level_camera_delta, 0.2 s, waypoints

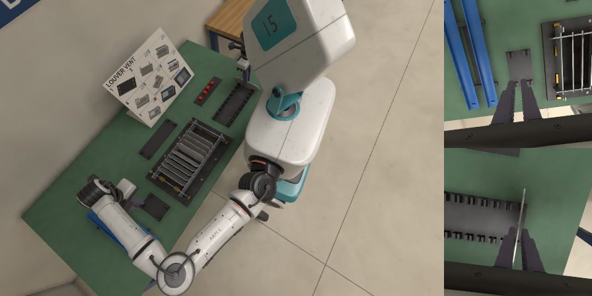R 72 869 763, 1 100 0, 54 0 84, 13. L -384 775 94, 0 100 0, 54 0 84, 13. Base. Camera 929, -7 92 38, 100 7 0

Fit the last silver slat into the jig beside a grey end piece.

R500516500500500500500 L500500500 B500500500
